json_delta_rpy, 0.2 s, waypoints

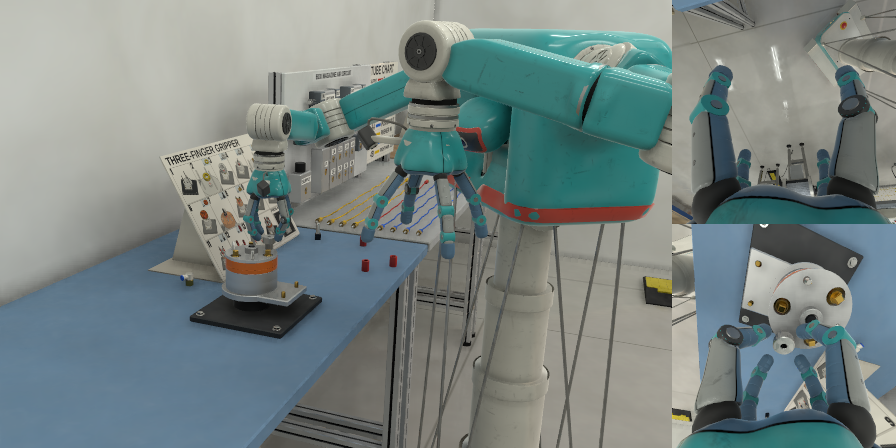R 456 -168 154, 0 0 -100, 51 -86 -1, 41, tips 0 -27 123, 27 0 123, 0 27 123, -27 0 123. L 337 365 304, 0 0 -100, 0 -100 0, 126, tips 0 73 123, 73 0 123, 0 -73 123, -73 0 123. Base. Camera 637 1144 536, -22 -94 -26, -97 22 3

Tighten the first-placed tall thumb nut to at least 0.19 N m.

{"right": {"position": {"x": -0.2, "y": 0.1, "z": -7.5}, "rotation": {"roll": 0.2, "pitch": -0.3, "yaw": 3.4}, "index": {"index_x": 0.1, "index_y": 0.0, "index_z": 0.0}, "middle": {"middle_x": 0.0, "middle_y": 0.1, "middle_z": 0.0}, "ring": {"ring_x": 0.2, "ring_y": 0.0, "ring_z": -0.7}}, "left": {"position": {"x": 0.6, "y": 0.0, "z": 0.7}, "rotation": {"roll": 0.0, "pitch": -0.1, "yaw": 0.0}}, "base": {"forward": -0.9, "left": -0.1, "turn_left": 0.0}}
